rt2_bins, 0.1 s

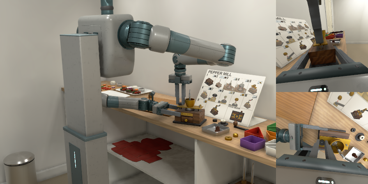R 488 -69 116, 1 0 -100, 38 -92 0, 23. L 492 -79 58, 40 -91 -8, -92 -40 0, 100. Base. Camera -842 -1400 607, 59 78 -22, 79 -61 -3

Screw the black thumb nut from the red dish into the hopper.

0 128 128 128 127 128 94 235 128 128 128 128 128 128 76 128 128 128
